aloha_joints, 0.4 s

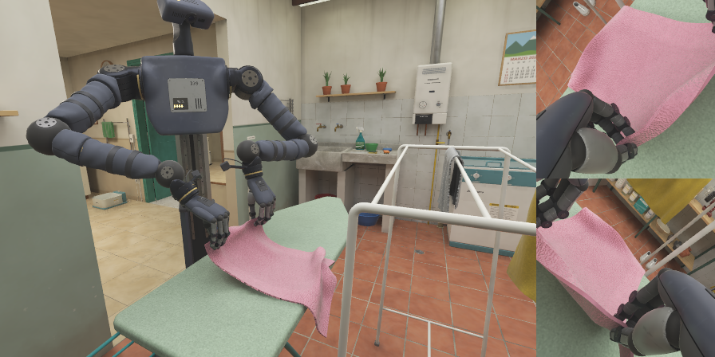R joints 60 25 -100 95 39 -34 31, 462 45 987, 3 6 -100, 50 86 7, 0, tips 16 36 126, 22 53 126, 4 49 126, -13 47 122, -27 49 110. L joints 13 43 -53 125 18 -96 90, 335 173 986, -29 -17 -94, -81 -47 34, 3, tips 15 -44 124, 21 -64 125, 4 -62 126, -13 -58 121, -28 -59 110. Torso joints 936. Camera 1171 -4 1323, -94 26 -23, 27 96 -3
[0.233, 0.742, -0.933, 2.188, 0.317, -1.672, 1.570, 0.03, 0.015, -0.044, 0.124, 0.021, -0.064, 0.125, 0.004, -0.062, 0.126, -0.013, -0.058, 0.121, -0.028, -0.059, 0.110, 1.053, 0.431, -1.741, 1.657, 0.687, -0.597, 0.533, 0.00, 0.016, 0.036, 0.126, 0.022, 0.053, 0.126, 0.004, 0.049, 0.126, -0.013, 0.047, 0.122, -0.027, 0.049, 0.110, 0.936]

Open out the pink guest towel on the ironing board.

[0.139, 0.624, -1.074, 2.133, 0.085, -1.659, 1.664, 0.00, 0.016, -0.051, 0.121, 0.021, -0.060, 0.124, 0.004, -0.060, 0.125, -0.013, -0.058, 0.121, -0.028, -0.059, 0.110, 0.961, 0.528, -1.778, 1.721, 0.575, -0.589, 0.560, 0.00, 0.015, 0.051, 0.121, 0.020, 0.046, 0.124, 0.005, 0.045, 0.124, -0.013, 0.046, 0.122, -0.027, 0.049, 0.110, 0.936]
